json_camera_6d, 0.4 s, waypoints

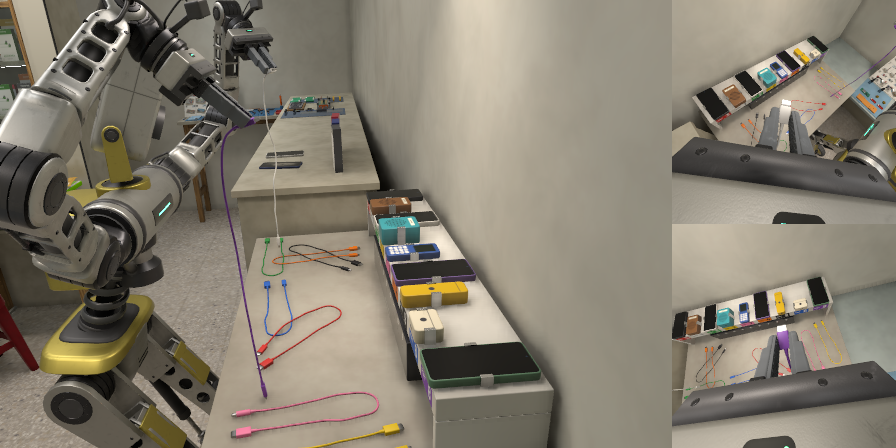R -143 -161 735, 75 60 27, 4 37 -93, 15. L -169 -392 1222, 56 78 -29, -73 30 -61, 15. Base. Camera 610, -6 -93 -37
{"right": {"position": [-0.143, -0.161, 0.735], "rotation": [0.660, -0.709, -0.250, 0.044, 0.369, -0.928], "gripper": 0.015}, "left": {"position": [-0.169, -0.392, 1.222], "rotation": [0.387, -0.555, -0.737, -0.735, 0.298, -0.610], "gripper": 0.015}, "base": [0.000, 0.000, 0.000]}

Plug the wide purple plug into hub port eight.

{"right": {"position": [-0.143, -0.161, 0.735], "rotation": [0.660, -0.709, -0.250, 0.044, 0.369, -0.928], "gripper": 0.000}, "left": {"position": [-0.170, -0.392, 1.222], "rotation": [0.387, -0.555, -0.737, -0.735, 0.298, -0.610], "gripper": 0.000}, "base": [0.000, 0.000, 0.000]}
